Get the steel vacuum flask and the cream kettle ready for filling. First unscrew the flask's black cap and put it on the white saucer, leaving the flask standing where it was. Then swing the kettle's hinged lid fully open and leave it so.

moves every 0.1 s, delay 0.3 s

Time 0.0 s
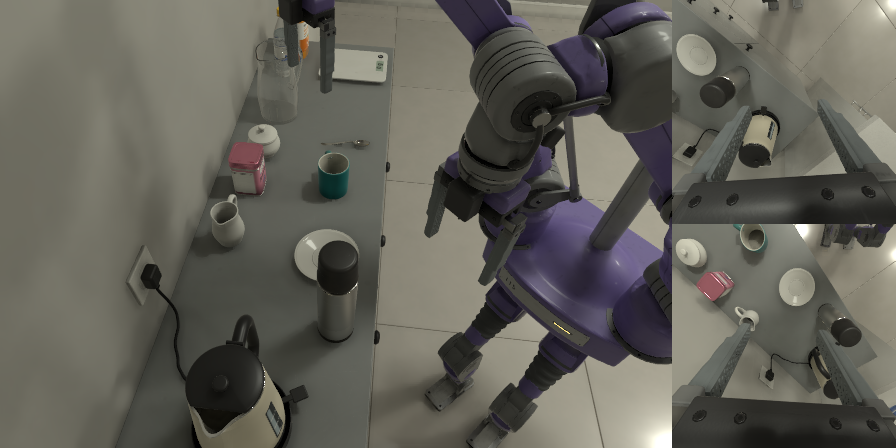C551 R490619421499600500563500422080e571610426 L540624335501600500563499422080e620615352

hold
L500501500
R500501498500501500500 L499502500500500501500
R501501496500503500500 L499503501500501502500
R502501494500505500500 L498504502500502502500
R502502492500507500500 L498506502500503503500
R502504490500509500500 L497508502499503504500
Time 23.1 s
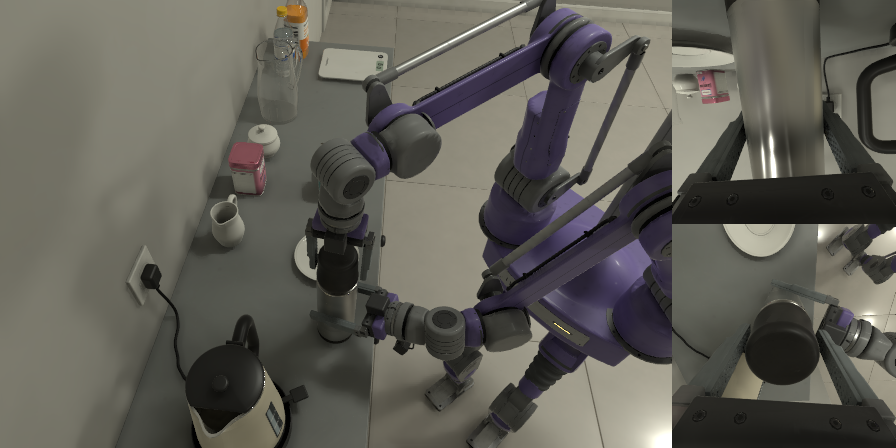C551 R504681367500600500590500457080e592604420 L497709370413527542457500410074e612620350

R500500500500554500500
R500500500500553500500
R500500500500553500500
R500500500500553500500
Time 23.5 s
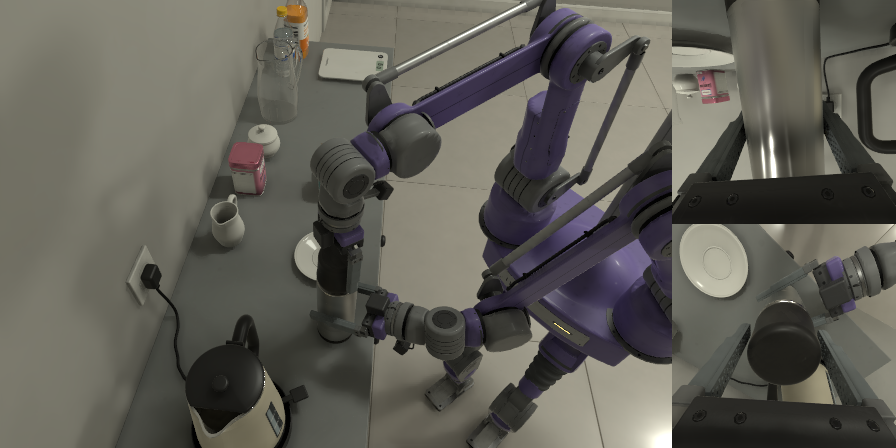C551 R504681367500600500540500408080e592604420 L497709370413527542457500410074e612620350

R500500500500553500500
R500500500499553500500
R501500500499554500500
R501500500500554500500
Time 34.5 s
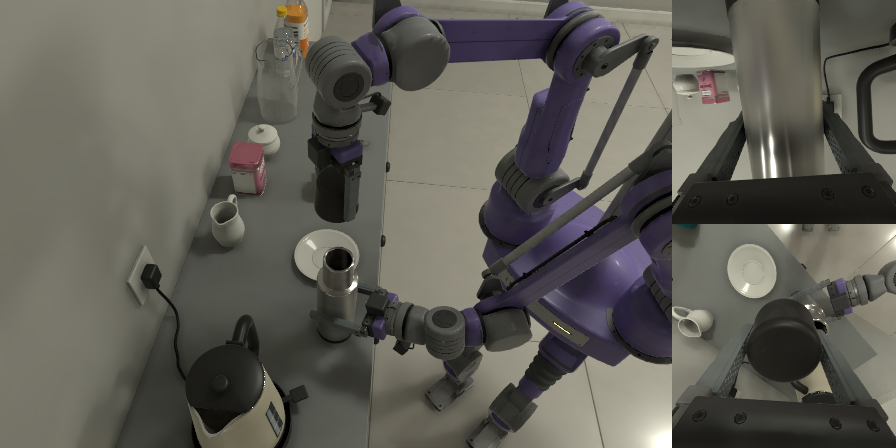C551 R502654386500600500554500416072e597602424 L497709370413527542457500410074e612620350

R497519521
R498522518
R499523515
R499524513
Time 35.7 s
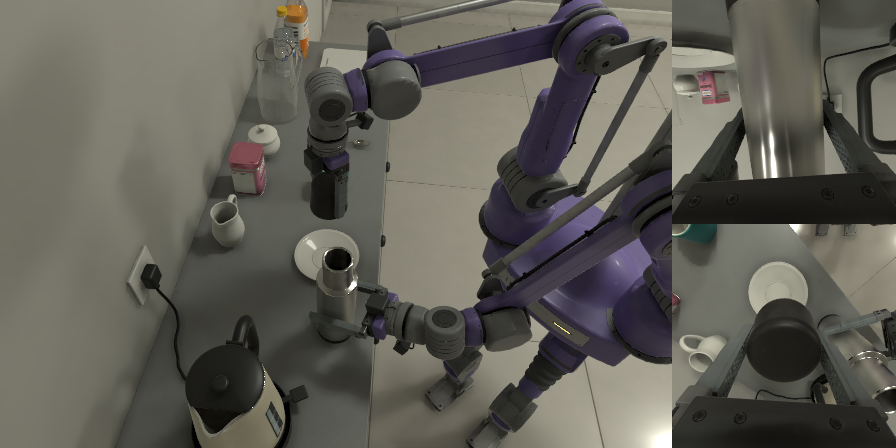C551 R499683407500600500554500416072e599602425 L497709370413527542457500410080e612620350

R500527503
R499527502
R499528501
R499529501
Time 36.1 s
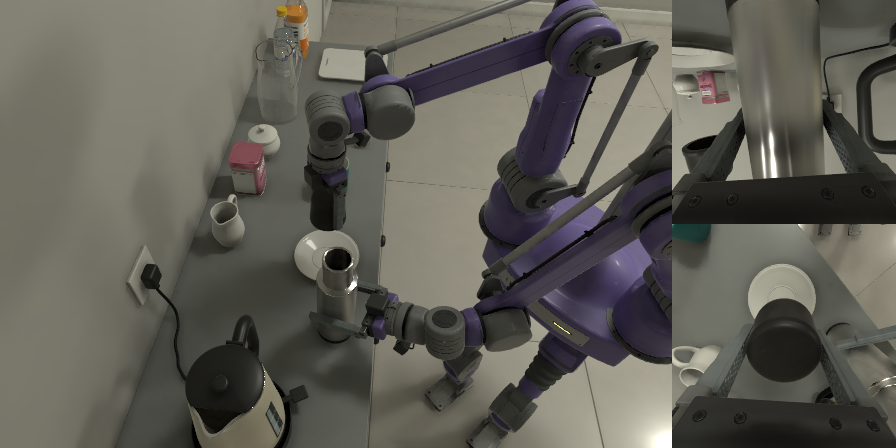C551 R498695409500600500554500416072e596603425 L497709370413527542457500410080e612620350

R499528501
R499527500
R499525500
R499523500
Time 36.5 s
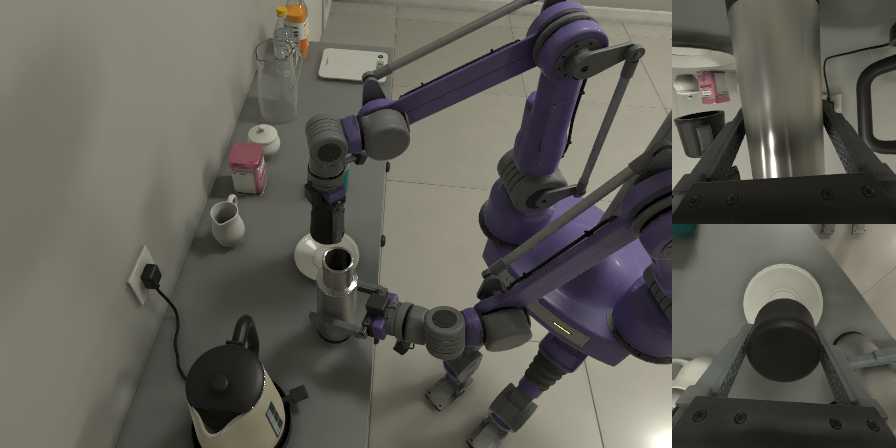C551 R498708410500600500554500416072e590604424 L497709370413527542457500410080e612620350

R500520501
R501517500
R501513500
R501509500
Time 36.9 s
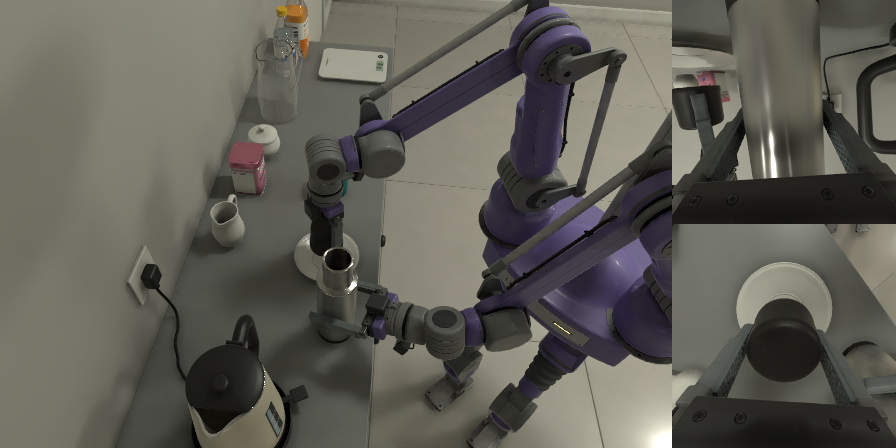C551 R498719410500600500554500416072e584606423 L497709370413527542457500410080e612620350

R501506500
R500504500
hold
hold
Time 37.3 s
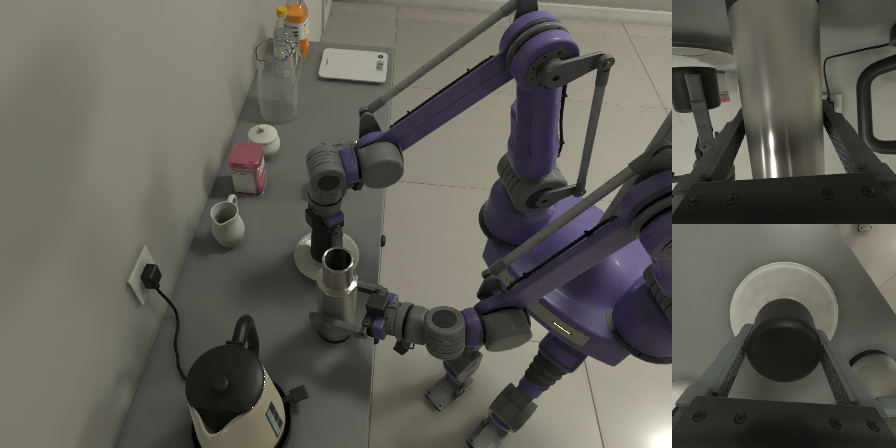C551 R498723410500600500554500416072e582606422 L497709370413527542457500410080e612620350

R500500500
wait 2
R500502500
R500504500
R500504499
R500504499
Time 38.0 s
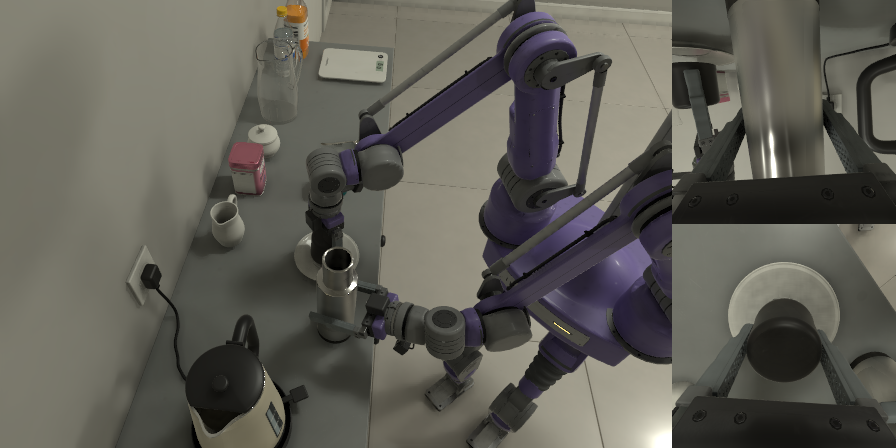C551 R498725410500600500554500416072e581607422 L497709370413527542457500410080e612620350

R500504500
R501504501
R500503500
R500502500
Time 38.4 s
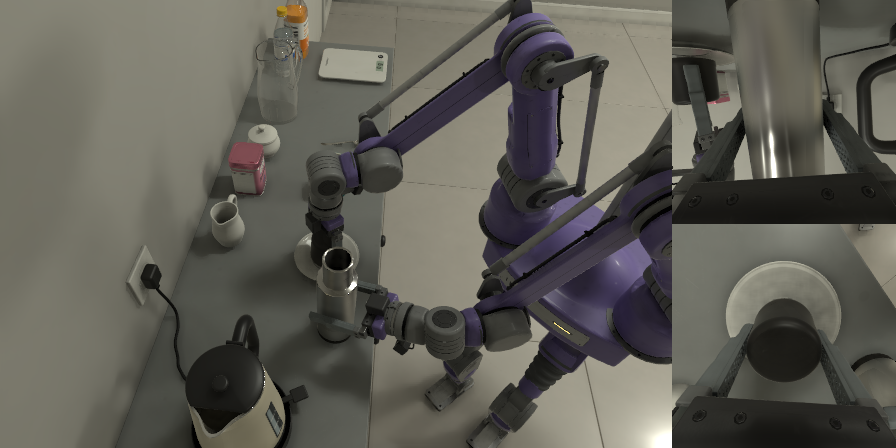C551 R498727410500600500554500416072e579607422 L497709370413527542457500410080e612620350

R500502500
R500502500
R500502500
R501502501
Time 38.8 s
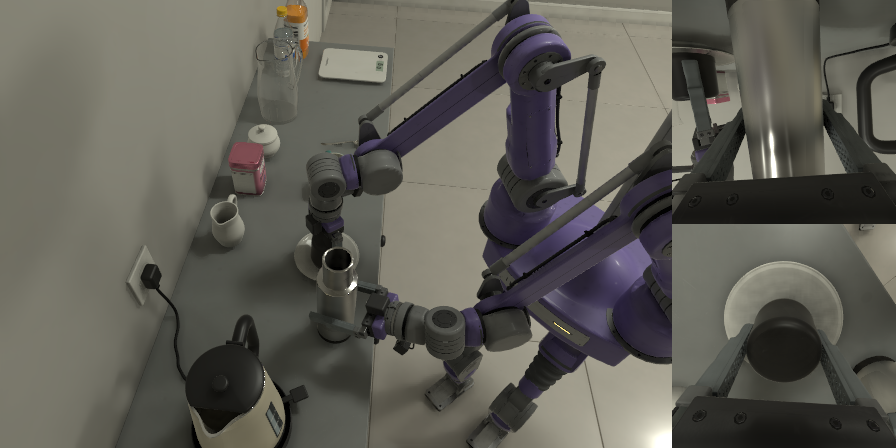C551 R498728410500600500554500416072e579607422 L497709370413527542457500410080e612620350

R500502501
R500502500
R500502499
R500502500
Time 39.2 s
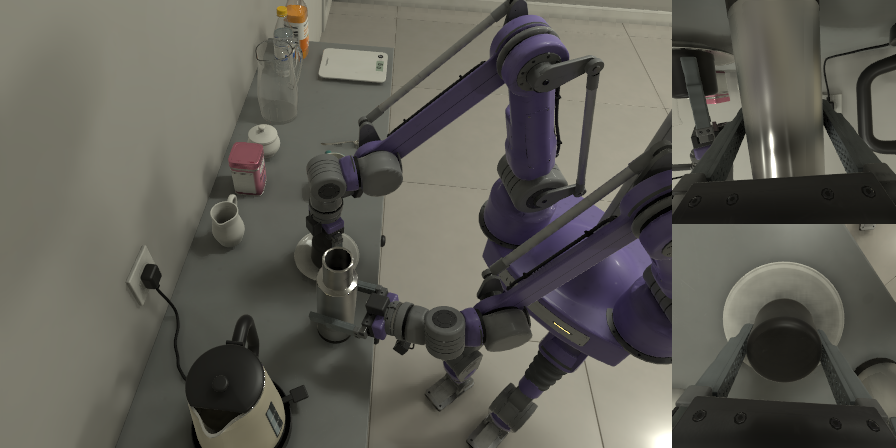C551 R498729410500600500554500416072e578608422 L497709370413527542457500410080e612620350

R500502500
R500503500
hold
R500500500
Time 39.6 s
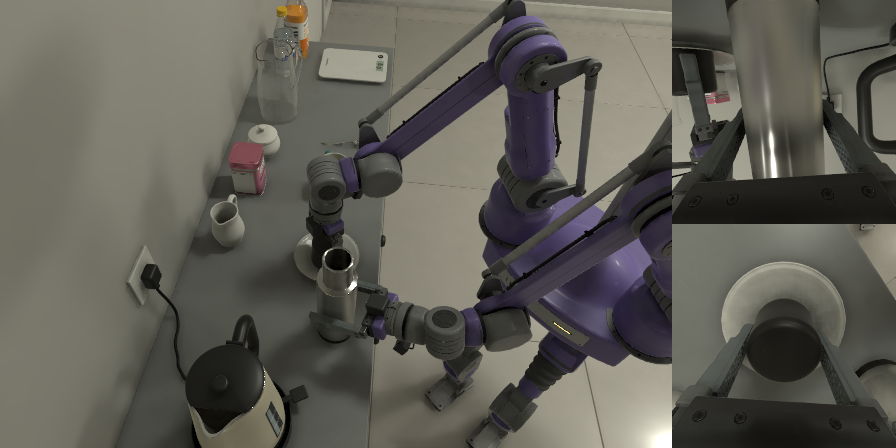C551 R498730410500600500554500416072e577608421 L497709370413527542457500410080e612620350

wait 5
R500500500500500500514
hold
hold
hold
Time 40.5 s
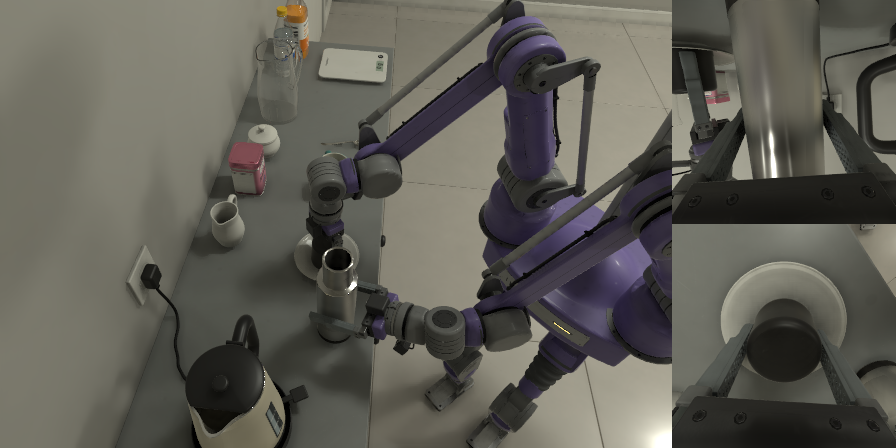C551 R498730410500600500554500416072e577608421 L497709370413527542457500410080e612620350

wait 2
R500499500 L501500499
R500498500 L502500499
R500497500 L504499498
R500495500 L506498497
R500493500 L508497496
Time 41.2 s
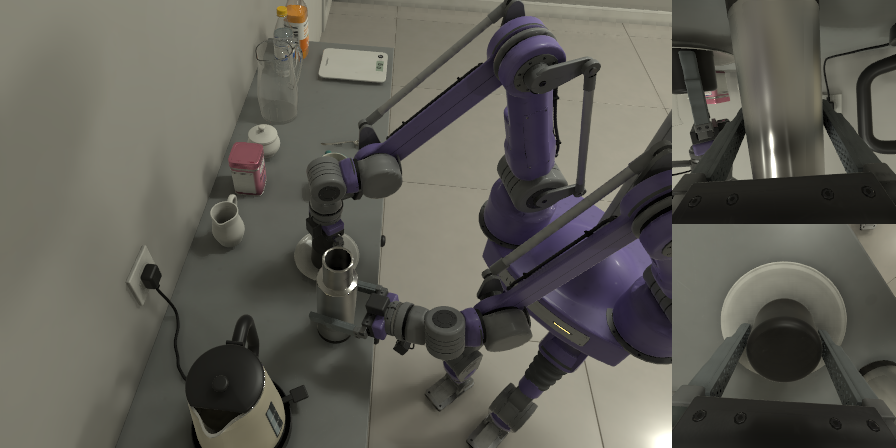C551 R498730410500600500554500416080e577608421 L497709370413527542457500410080e612620350

R500492500 L510497495
R500490501 L513496494
R500487501 L514496493
R500485500 L515495492
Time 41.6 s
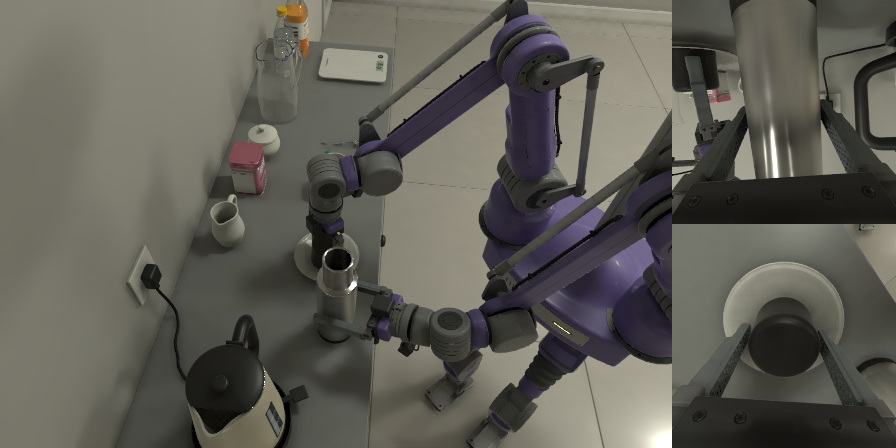C551 R498728410500600500554500416080e579608422 L499709368413527542457500410080e614619349

R500484499 L517495490
R501482499 L519494488
R501481500 L520492487
R501480500 L521491485
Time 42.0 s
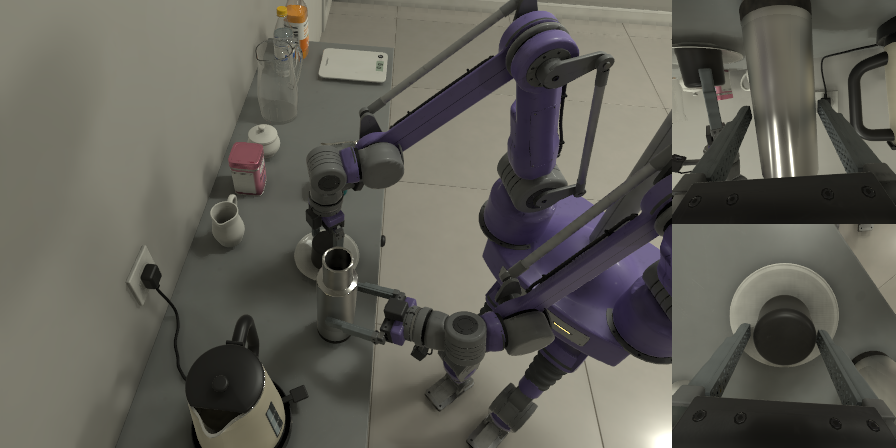C551 R498722410500600500554500416080e583606423 L506706365413527542457500410080e619615348

R500479500 L521491482
R500479500 L519490480
R500479500 L516489479
R499479500 L511487477
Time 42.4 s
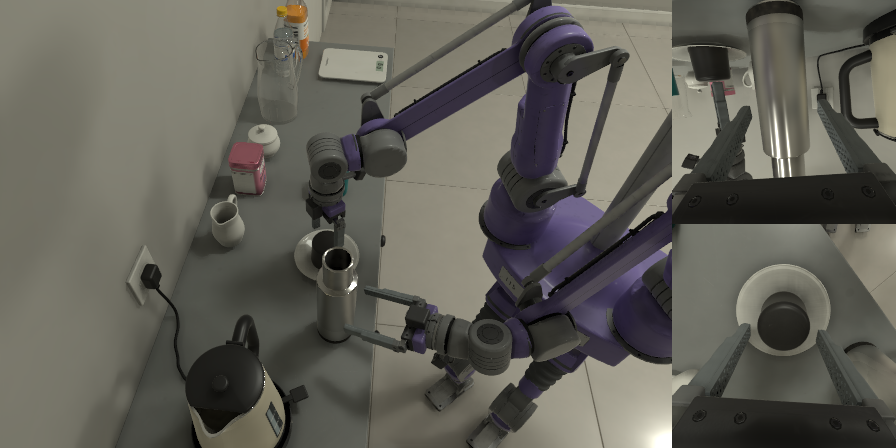C551 R498714410500600500554500416080e588605423 L514704360413527542457500410080e625612348

R499479501 L506486475
R499479500 L501486475
R499480499500501500500 L497486475
R499480499500502500500 L493487475501500501500
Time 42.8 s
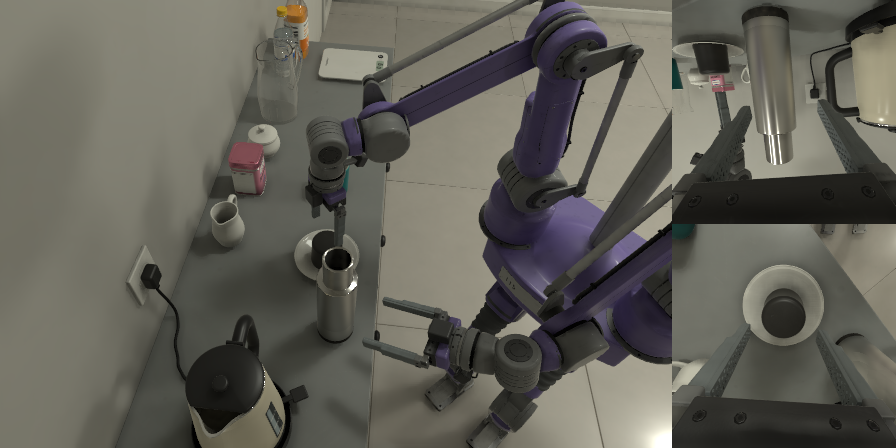C551 R498705410500600500554500416080e592603424 L521699351413527542457500410080e633609347

R500480500500503500500 L490488475501501502500
R500480501500505500500 L488488476
R500480501500505500500 L487487477501501502500
R500479500500506500500 L486488478501501502500
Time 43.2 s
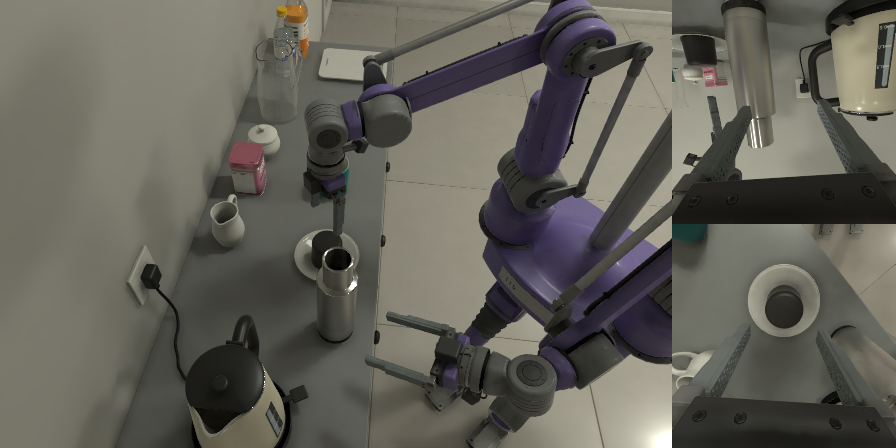C551 R498696410500600500553500415080e596603425 L521693340413527542456500410080e636608346

R499479499500507500500 L484489479502501502475
R499479500500507500500 L483488480502501503500
R499479501500508500500 L482489480501502503500
R498479501500508500500 L482489481501502503500
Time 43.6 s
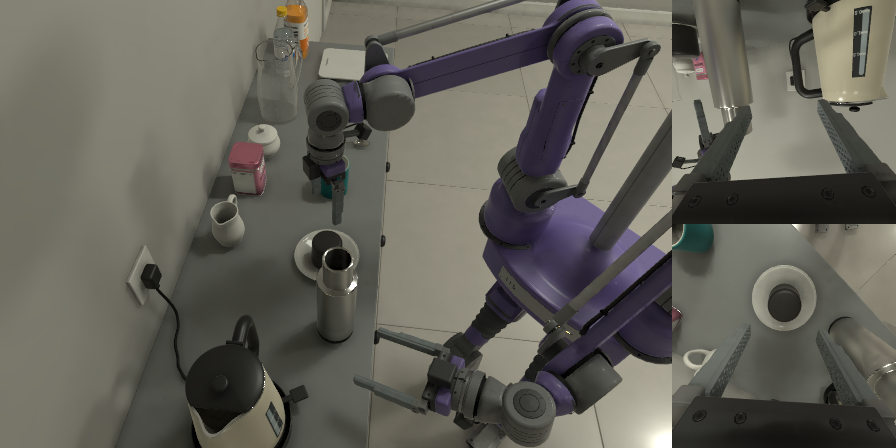C551 R498686410500600500545500411080e599602425 L514687328413523544454500411080e633610341

R497479500500508500500 L481490481502501503500
R497479500500509501500 L480491482502501503500
R497480500500509501500 L478492482502502503500
R498480500500508500500 L478491484502502503500
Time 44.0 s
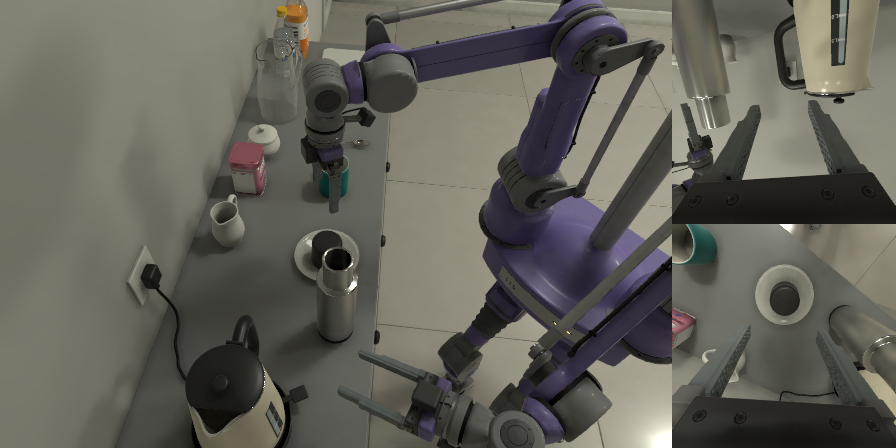C551 R497677410500600500536500407080e600602425 L508682321414519547452500412055e629613338

R498479500500508500500 L478490484502501503500
R497479500500508500500 L477491485502501503500
R496480500500508500500 L477493485502502503500
R496482500500508500500 L477494487501502503500
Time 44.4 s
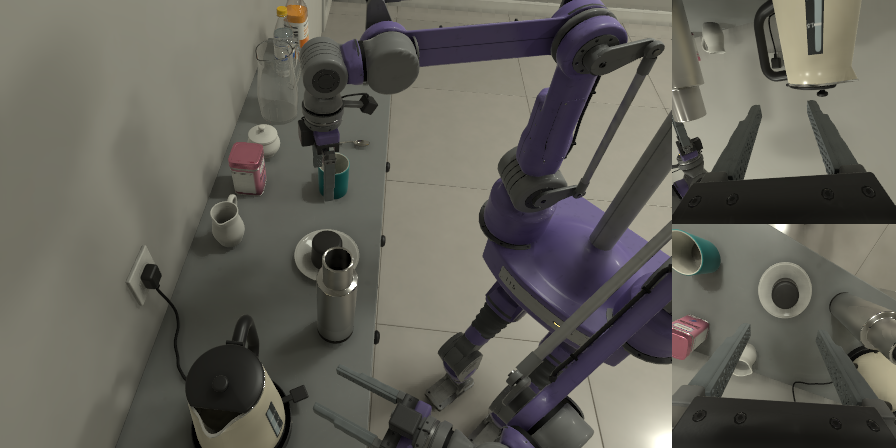C551 R496667410499600500522500402080e599602425 L498678312414514550450500414055e621620332

R496482500500507500500 L477494489501501503500
R495483501500506500500 L477495493502501502500
R495484501500505500500 L479496495501501502500
R496486500500504500500 L481497498501500502500
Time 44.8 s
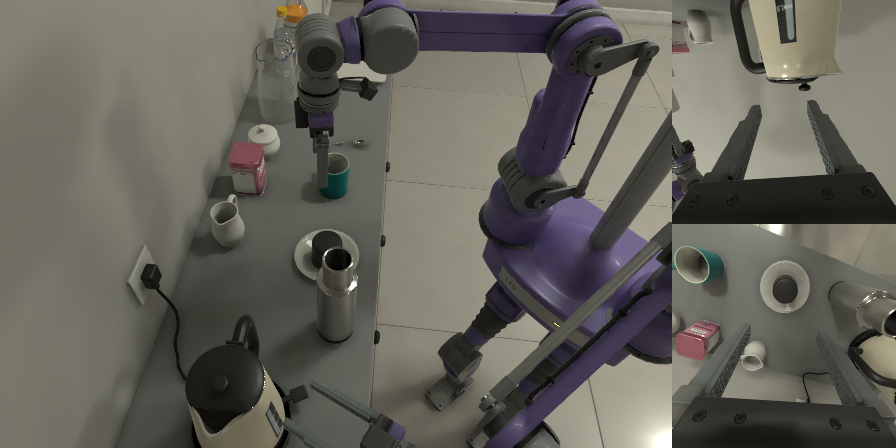C551 R495659410499600500511500401080e598602425 L489675306415510552447500415055e616625328

R497488500500504501500 L483498500501500502500
R497490500500503501500 L486499502
R497491501 L488500503
R497493501 L490500503
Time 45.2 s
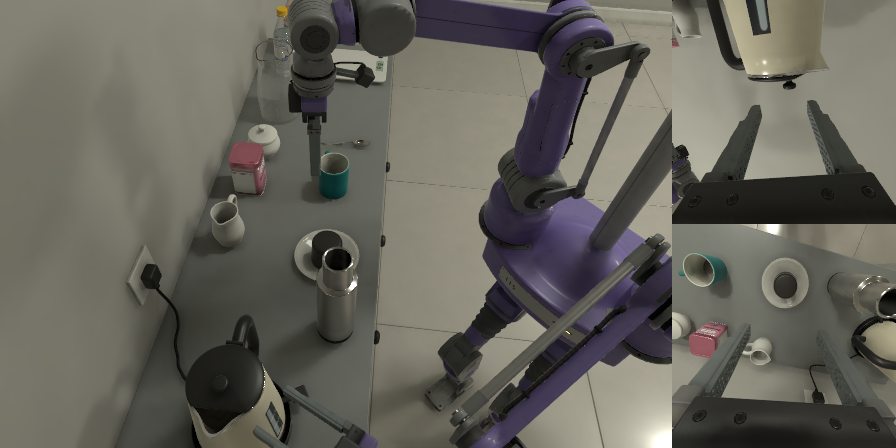C551 R493652410499600500502500400080e594603425 L478673304416506554446500416055e609634325

R498494500 L492500503
R499496500 L495500503
R500498500 L498499503
hold
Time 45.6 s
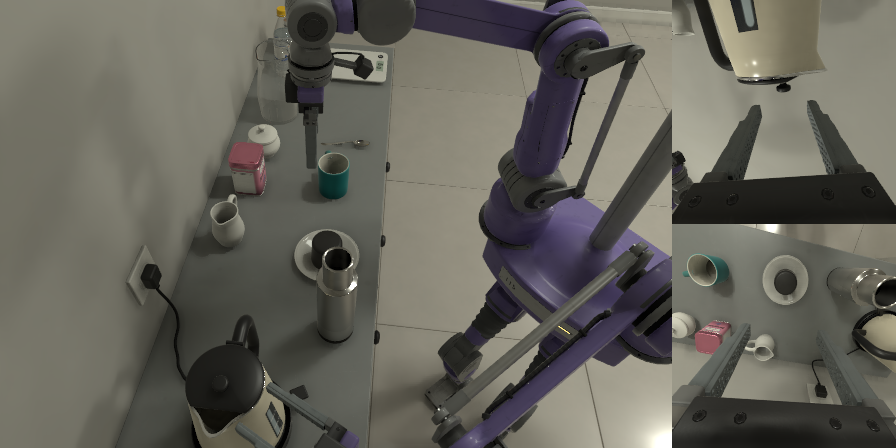C551 R492648411499600500500500400080e592603425 L474673305416505554446500416055e607636325

L500500500
hold
hold
L499500501
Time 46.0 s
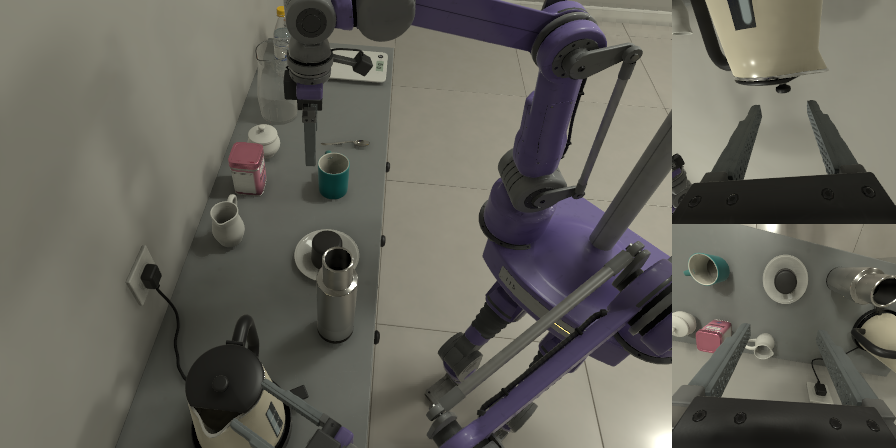C551 R491647411499600500500500400080e592603425 L473673306416505554446500416055e607636325

L498500502
L496501503
L494502504500500500497
L492502506
L490502507
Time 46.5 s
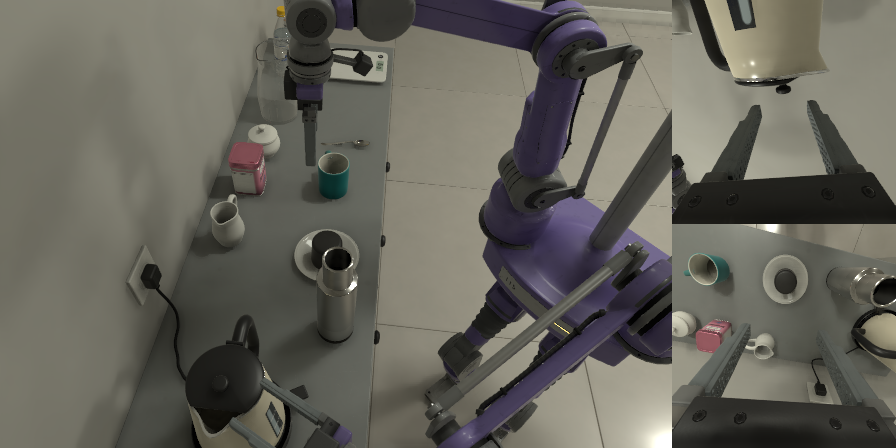C551 R492647411499600500500500400080e592603425 L472673306416505554446500416055e606637325

L489502508500500500497
L488502508
L487503508500500500497
L487503509
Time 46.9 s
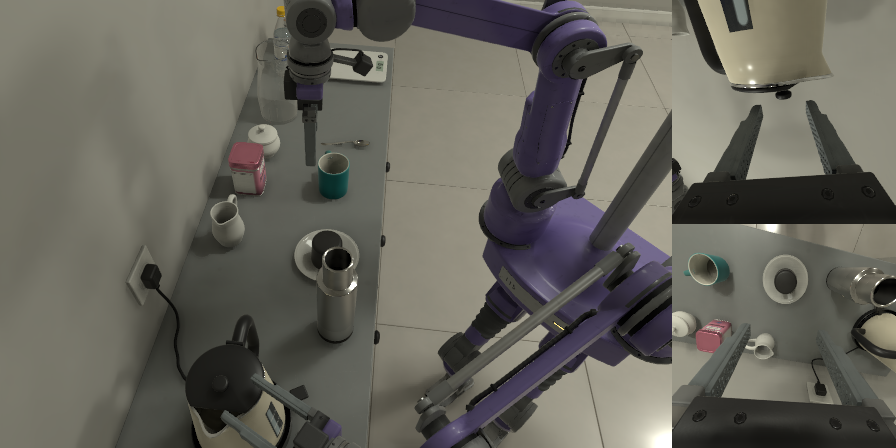C551 R492647411499600500500500400080e592603425 L467674309416505554446500416049e604639326

L488502509500500500496
L489502509
L491502506500500500497
L493502504
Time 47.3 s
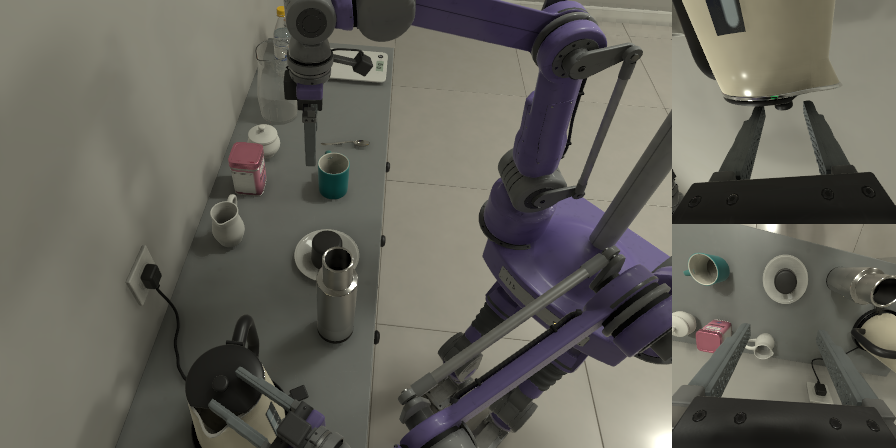C551 R491647411499600500500500400080e592603425 L462675312416505554446500416042e602641326

L495501503500500500497
L497501502
hold
hold
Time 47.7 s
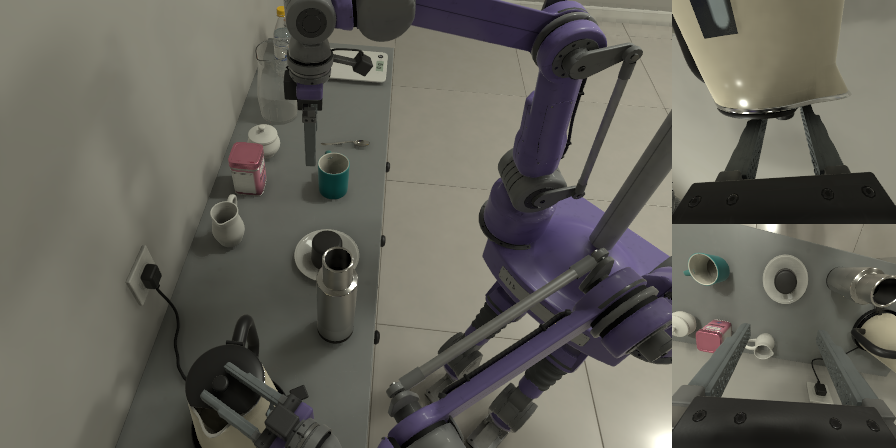C551 R491647411499600500500500400080e592603425 L459676315416505554446500416036e599644327

L500500500500500500497
hold
L500500500500500500497
hold
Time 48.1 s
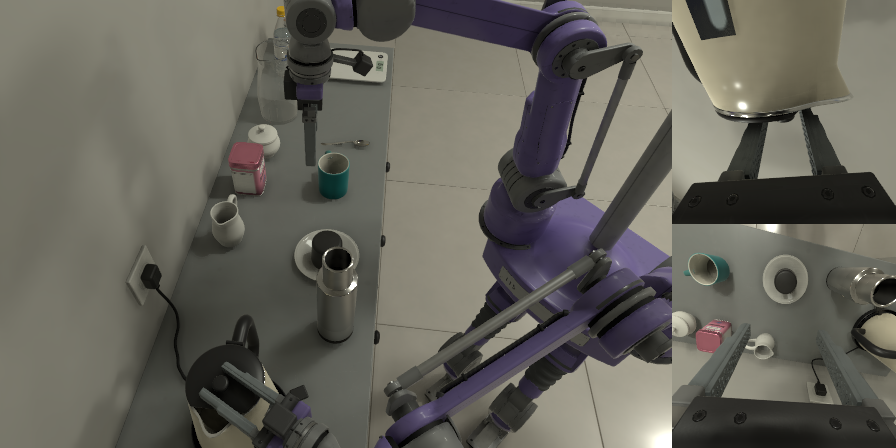C551 R492647411499600500500500400080e592603425 L458676315416505554446500416033e599645327

L500500500500500500497
hold
L500500500500500500497
hold
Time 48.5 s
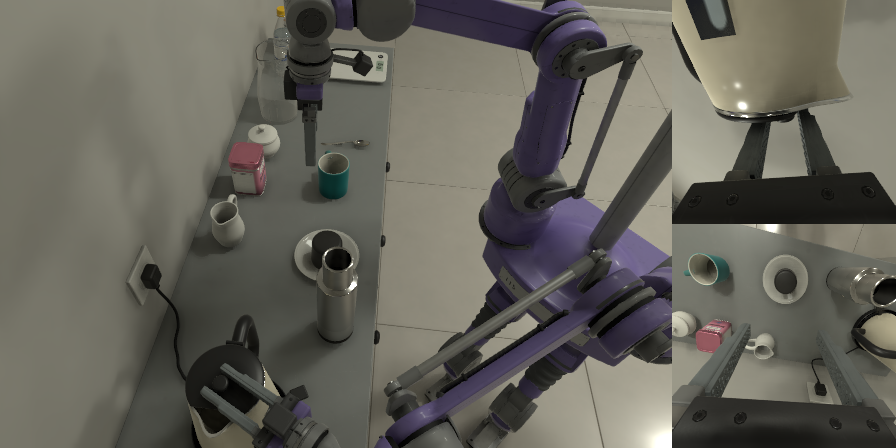C551 R491647411499600500500500400080e592603425 L458676315416505554446500416027e599645327

L500500500500500500497
hold
L500500500500500500497
L500500500500500500497
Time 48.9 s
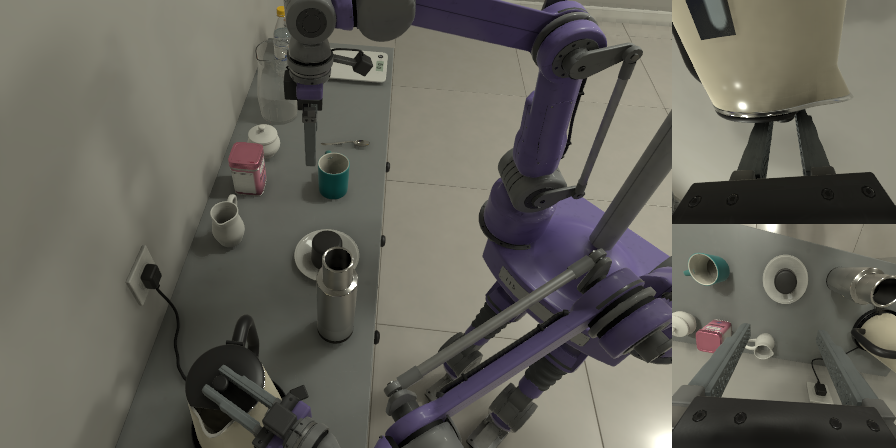C551 R491647411499600500500500400080e592603425 L458676315416505554446500416023e599645327

L500500500500500500497
L500500500500500500497
L500500500500500500497
L500500500500500500497
L500500500500500500497
L500500500500500500497
L500500500500500500497
L500500500500500500497
L500499500499500500497
L500499501498500500497
L500498501497500501500
L500497501496500501500
L500497501495500501500
L500496501494500501500
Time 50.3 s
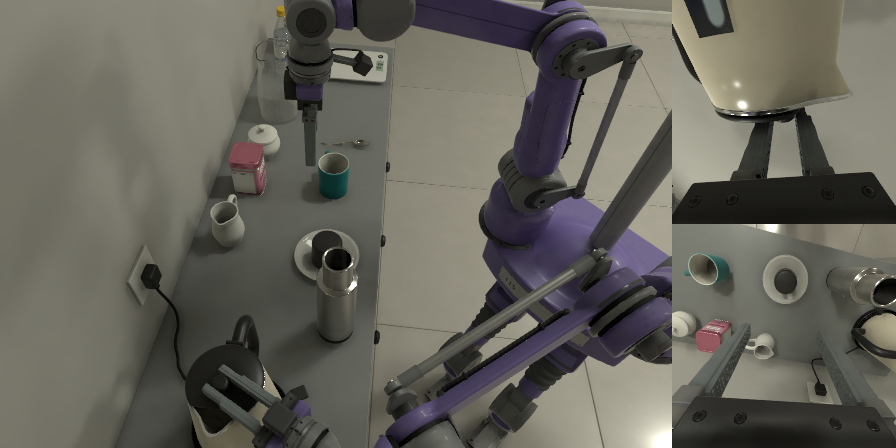C551 R492647411499600500500500400080e592603425 L458675315416506554446497416023e599644328

L500496502493500501500
L500495502492500501500
L500495502492500501500
L500495502492500501500
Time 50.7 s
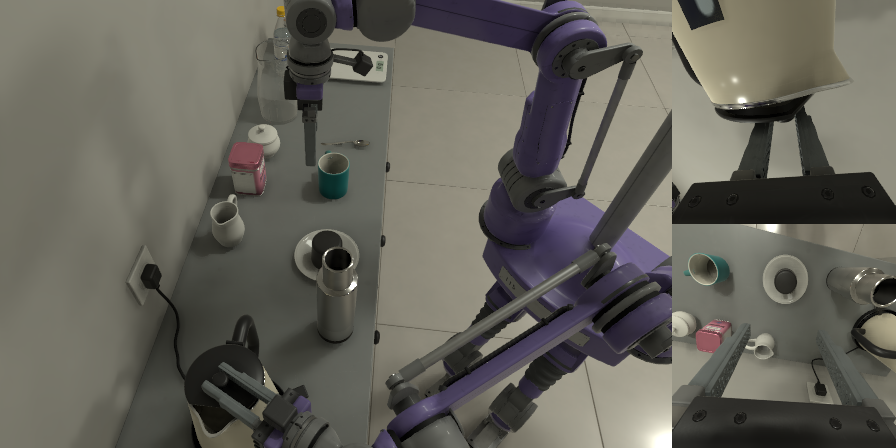C551 R492647411499600500500500400080e592603425 L458674316416510553446488417023e600642328

L500496502493500501500
L500496502493500501500
R500500500 L500496503492500501500
L500495503492500501500
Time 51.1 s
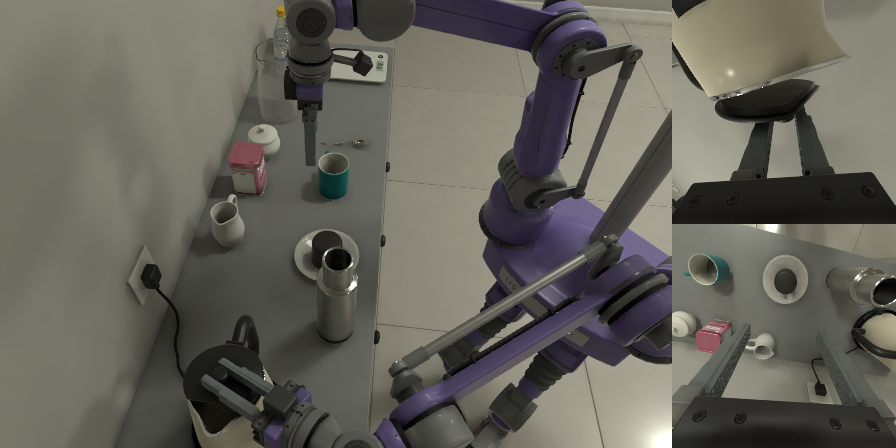C551 R492647411499600500500500400080e592603425 L458672317416516552446478419023e601639330

L500496503493500501500
L500496503493500501500
L500496503493500501500
L500496503493500501500
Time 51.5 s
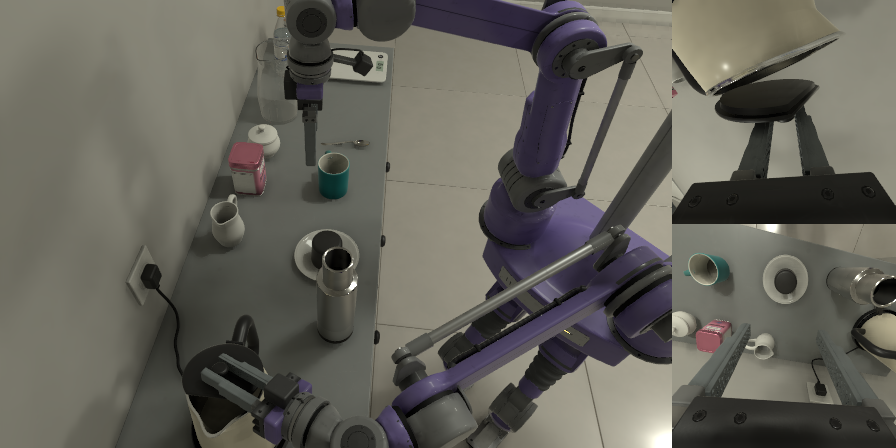C551 R492647411499600500500500400080e592603425 L458670318416520550446468422023e602637331

L500497502493500501500
L500497502494500501500
L500498501496500501500
hold
